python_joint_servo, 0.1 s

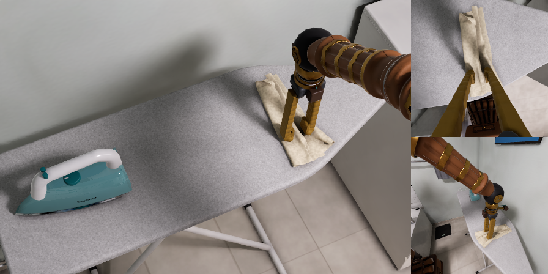R joints 3 26 104 0 50 0, 820 -36 910, 0 0 -100, -4 -100 0, 32. Camera 59 565 2385, 48 -22 -85, -41 -91 0
arm.servo_j([0.046, 0.449, 1.820, 0.002, 0.869, -0.007])
arm.gripper.move(0.032)

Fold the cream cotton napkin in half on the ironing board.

arm.servo_j([0.043, 0.456, 1.818, -0.006, 0.872, 0.001])
